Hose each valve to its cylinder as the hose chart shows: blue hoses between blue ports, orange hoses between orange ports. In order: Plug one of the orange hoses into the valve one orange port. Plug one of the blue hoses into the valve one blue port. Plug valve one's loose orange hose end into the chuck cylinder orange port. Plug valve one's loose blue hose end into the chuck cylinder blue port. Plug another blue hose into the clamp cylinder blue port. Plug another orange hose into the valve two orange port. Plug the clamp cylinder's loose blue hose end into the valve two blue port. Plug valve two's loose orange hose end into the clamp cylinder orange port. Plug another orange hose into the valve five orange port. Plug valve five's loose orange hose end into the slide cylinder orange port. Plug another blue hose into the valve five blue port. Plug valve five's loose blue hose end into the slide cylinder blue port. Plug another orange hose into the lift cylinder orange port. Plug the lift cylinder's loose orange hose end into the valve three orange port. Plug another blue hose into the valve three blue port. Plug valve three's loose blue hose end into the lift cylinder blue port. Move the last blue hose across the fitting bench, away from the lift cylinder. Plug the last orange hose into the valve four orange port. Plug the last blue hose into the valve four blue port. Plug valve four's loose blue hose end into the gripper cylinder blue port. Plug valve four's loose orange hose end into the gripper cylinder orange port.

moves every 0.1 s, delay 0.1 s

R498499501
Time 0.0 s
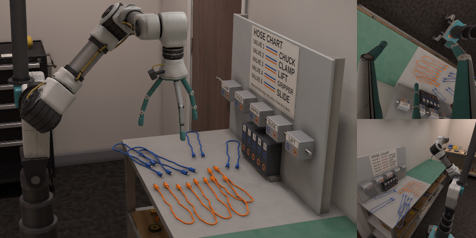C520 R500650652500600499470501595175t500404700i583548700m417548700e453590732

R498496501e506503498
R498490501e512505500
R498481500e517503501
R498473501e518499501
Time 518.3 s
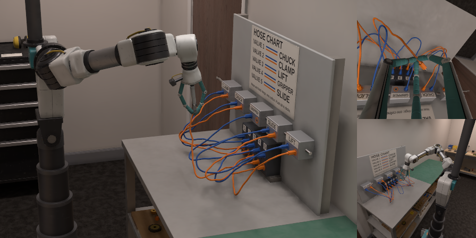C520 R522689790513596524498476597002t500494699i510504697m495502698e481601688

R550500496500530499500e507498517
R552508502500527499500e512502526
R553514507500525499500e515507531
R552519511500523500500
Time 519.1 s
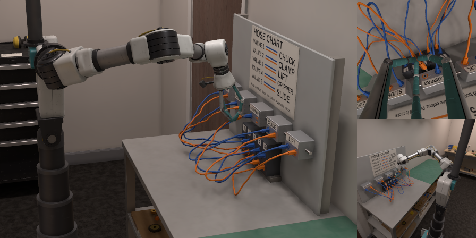C520 R558697791524596511555477580002t500494699i510504697m495502698e490604707

R517506506500512499500e504504519
R508502503e502502510
hold
hold
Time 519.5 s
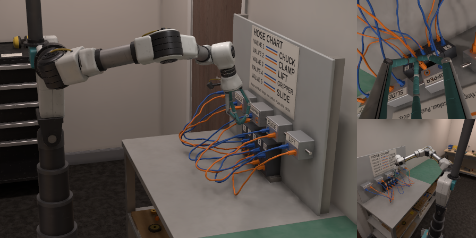C520 R564699793526596508565477572002t500494699i510504697m495502698e492606715

R498499501500500499500
hold
hold
hold
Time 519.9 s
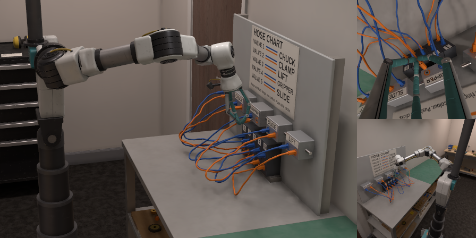C520 R564699793527596508565476572002t500494699i510504697m495502698e492606715

hold
hold
hold
hold
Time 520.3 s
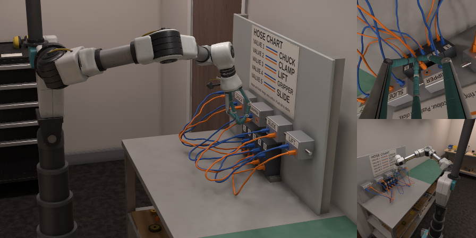C520 R564699793527596508565476572002t500494699i510504697m495502698e492606715

hold
hold
hold
hold
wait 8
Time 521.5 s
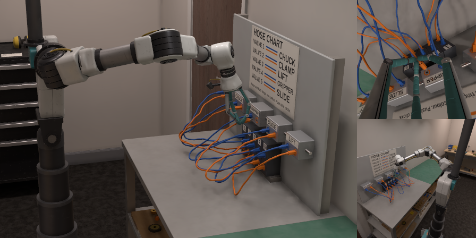C520 R564699793527596508565476572002t500494699i510504697m495502698e492606715

hold
hold
hold
hold
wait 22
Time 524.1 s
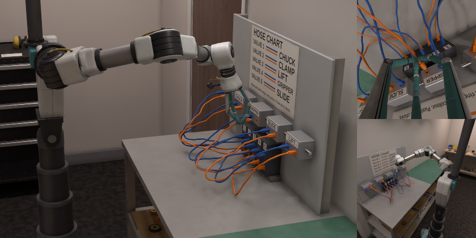C520 R564699793527596508565476572002t500494699i510504697m495502698e492606715

hold
hold
hold
hold
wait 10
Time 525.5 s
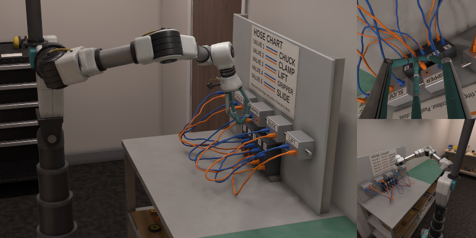C520 R564699793527596508565476572002t500494699i510504697m495502698e492606715

R503498502500503502500
R507498503499505504500
R510498504499506506500
R509499504499506506500
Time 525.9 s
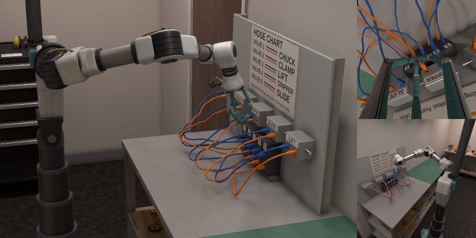C520 R566699793524597506568478570002t500494699i510504697m495502698e492606717

R506499503499504504500
hold
hold
hold
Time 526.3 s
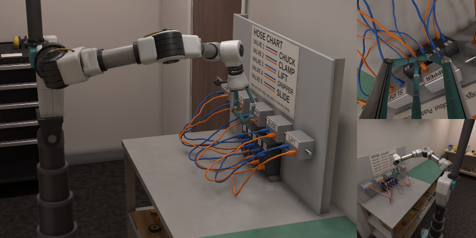C520 R568699794520598505572482567002t500494699i510504697m495502698e493608723

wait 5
R499500501
R500501501
R501502501
R502502501
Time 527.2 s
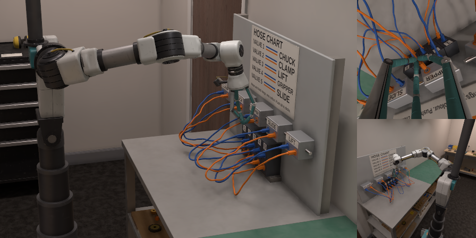C520 R568700794520598505572482567002t500494699i510504697m495502698e493608723

R502502501
R502501501
R502499502
R503496503
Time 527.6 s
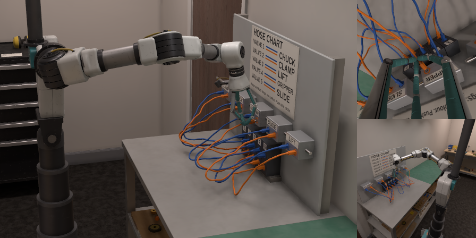C520 R569701794520598505572482567002t500494699i510503697m495502698e494609724

R504494504
R505494504
R506494504i484495494
R507495504i484495494
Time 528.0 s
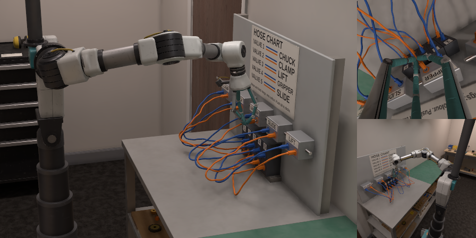C520 R570700795519598504572483567002t500492700i510502697m495501697e494610725

hold
R503497503
hold
hold
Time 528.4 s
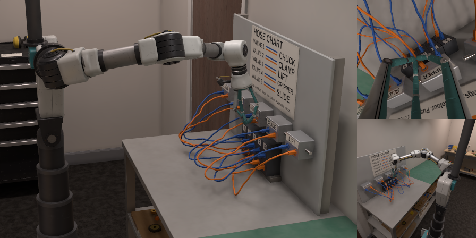C520 R571700795519598504572483567003t500491700i510500697m495500697e494610727

hold
hold
R501498501501499494500t500492499i504509503m490509502
R499499500501496489500t500489500i506511504m487512503e497491481
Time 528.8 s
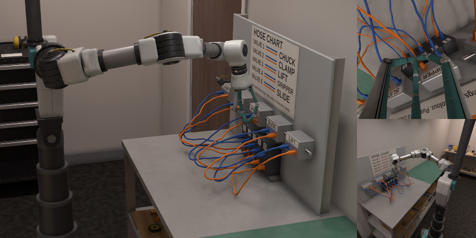C520 R571699795519598504572483567003t500491700i510500697m495500697e494610727

R496500499502492481500t500490500i506513504m486513503
R490502498502489476500t500497500i504504501m493507501e494495457
R486503498502487472500t500502500i500498499m501499500e495509451
R485504499501487470500m504496500e496520454
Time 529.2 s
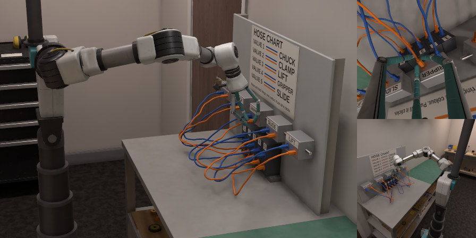C520 R573699795537593507563470572029t500480700i516512701m481513700e493607718

R487505501501487469500e497534456
R489505502500488469500e498542463
R490505501500489469500m501499499
R492504500499489468500e497550474
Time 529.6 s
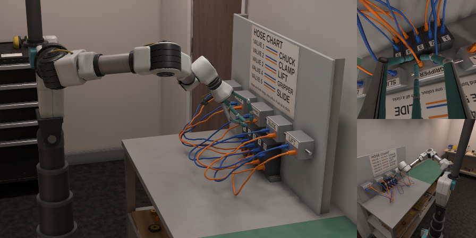C520 R570700795565574515537451579022t500483700i515509700m485509700e491616703

R494505500498490467500e496555480
R495506499498492467500
R496506499498493467500
R497506499497494468500e493552494
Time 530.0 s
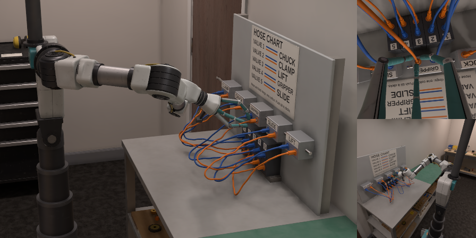C520 R569700796585547523508445583021t500483700i515509700m486508699e490633697

R497505499497495472500
R498505499498497478500
R499502500499498486500
hold
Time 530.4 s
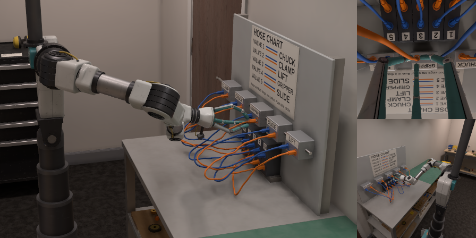C520 R569700795594518528485448584021t500483700i515509700m486508699e489647696

hold
hold
Rt500508500i492495500m508496500
hold
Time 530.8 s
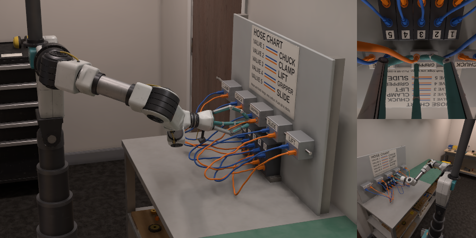C520 R569700796595512528481450584021t500483700i515509700m486508699e488649696

Rt500508500i492495500m507496500
Rt500504500
hold
hold
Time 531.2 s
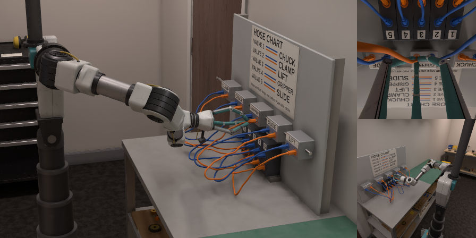C520 R569701796595512528481450584005t500491700i508505700m493504700e488649696

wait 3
R502498501
R506498502499500499500
R510497503
R512497503
R514497503t500503499i496498498m502498500
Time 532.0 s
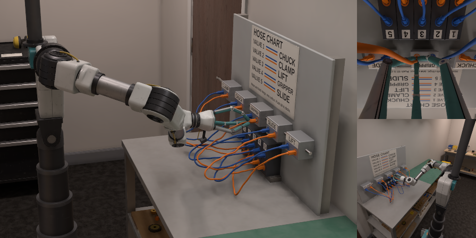C520 R571700796595512528481451585005t500491700i508505701m493504699e489649697

R514497502t500506498i492496497m503498501
R516497502t500508497i489495496m503498502
R517498502t500511497i486495496m504498502
Rt500512496i485495495
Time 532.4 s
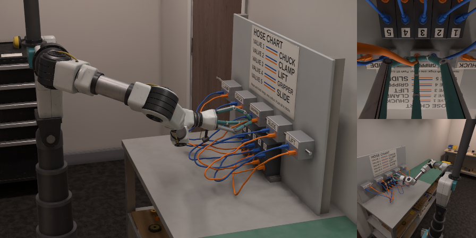C520 R573700796595512529480451585003t500492700i509504700m495503699e489649698

Rt500514496i485496495
R514498501
hold
hold
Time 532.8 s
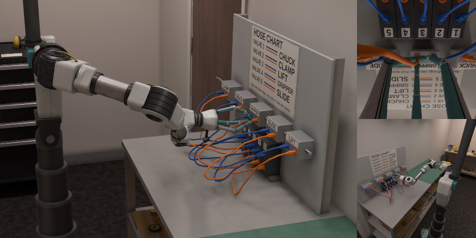C520 R573700796595512529480451585003t500493700i509505700m495504699e489649698

R508499501e501498502
R503500501e501497501
R498501501
R494501501500501500500
R494501501t500499499i486494495
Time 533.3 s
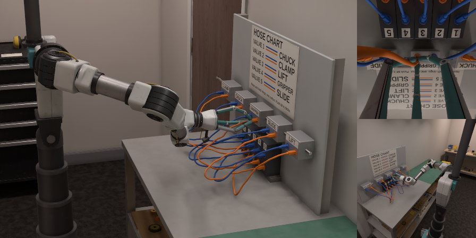C520 R573700796595512529480451585004t500494700i509507700m494505700e489649698

Rt500497499i489494496m505495499
Rt500497499i491495497
Rt500500499i495497498m509497498
Rt500502500i497498499m509498498
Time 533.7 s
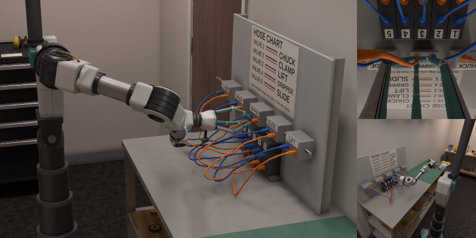C520 R572700796595512528481451585005t500491699i506506700m492504702e489649698

Rt500492499i499496498m502500497
Rt500492500i497493497m499502498
Rt500491500i495490496m498502498
Rt500488501i493490496m501500497
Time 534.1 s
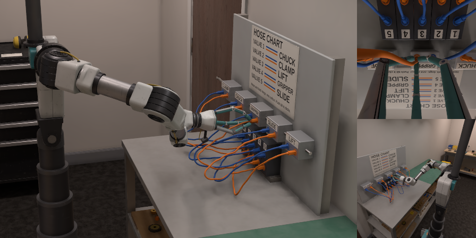C520 R572700796595512528481451585009t500485699i507505700m492505701e489649698

Ri493491496m503498498
Ri492492497m503498500
Ri493494497
Ri493496497m503497501
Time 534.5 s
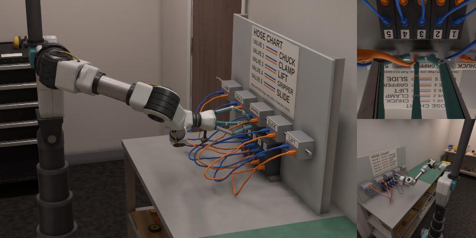C520 R571700797595512528481451585014t500473700i505501699m493504700e489649698

Ri493498498m505496501
Ri494499498m506495500
Ri494500497m507494498
Ri493501496m506493496
Ri493503496m504494496
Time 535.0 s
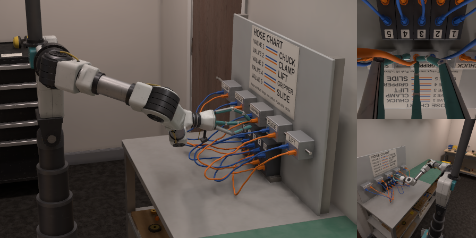C520 R571700796595512528481451585014t500473700i506502700m495504701e489649697

Rm502494497
Rt500508500i513506501m488506499
R498498500t500502500i523509502m481510499
R497496501t500494500i530512501m477514499
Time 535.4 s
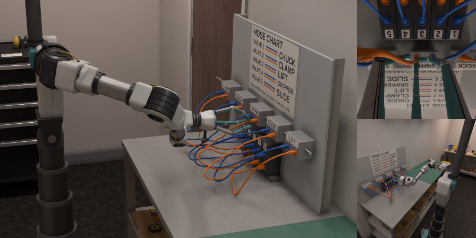C520 R572701796595512528481451585020t500478700i510508698m488506699e489649697

R494489502t500486500i518509500m484510500
R490483502500500501500t500484500i511507500m488507500
R484474500499500503500
R478467497498500506500e497477483
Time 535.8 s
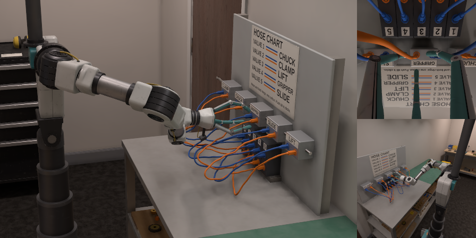C520 R570697796595513528482450585066t500461700i535519699m466519699e489648697

R471459494497500511500e495467477
R465455491495500516500e493457474
R460452490494500520500
R458452489493500522500
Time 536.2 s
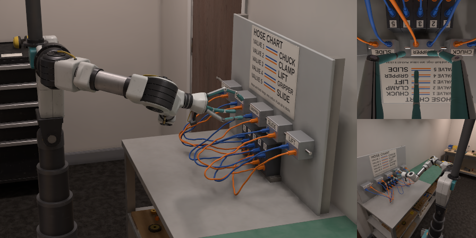C520 R560685794592527527488452587070t500459700i536521699m464520699e487638690

R457452489493500524500
R457452489493500524500e486448484
R458454489493500524500e485448488
R460458491493500522500e485451491
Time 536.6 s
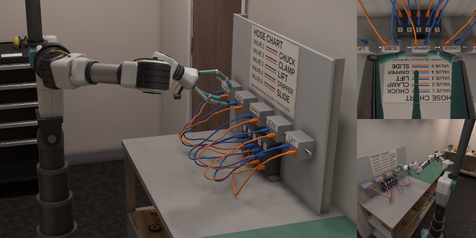C520 R545670789581553525501457590070t500459700i536521699m464520699e483622682

R468467492494500518500
R476476495495500513500
R486487497497500508500
hold
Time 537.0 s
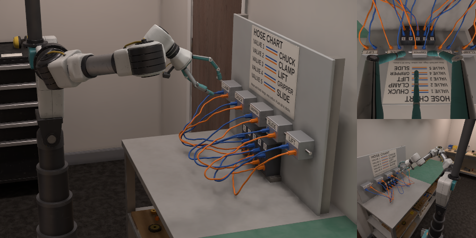C520 R534661786569569521508464593070t500459700i536521699m464520699e479607680

hold
R499498501
hold
hold
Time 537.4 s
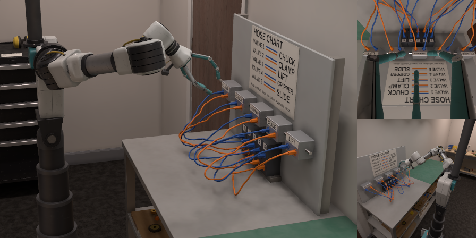C520 R534660786568571520509465593070t500459700i536521699m464520699e479606680

hold
hold
hold
hold
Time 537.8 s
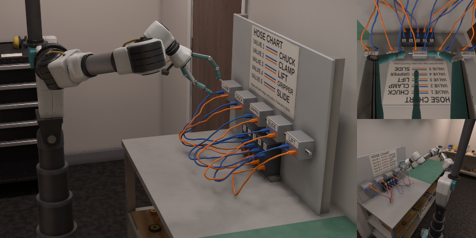C520 R534660786568571520509465593070t500459700i536521699m464520699e479605680

hold
hold
hold
hold
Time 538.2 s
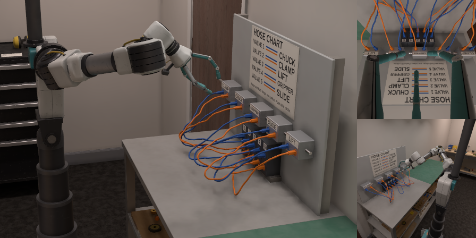C520 R534660786568571520509465593070t500459700i536521699m464520699e479605680

done
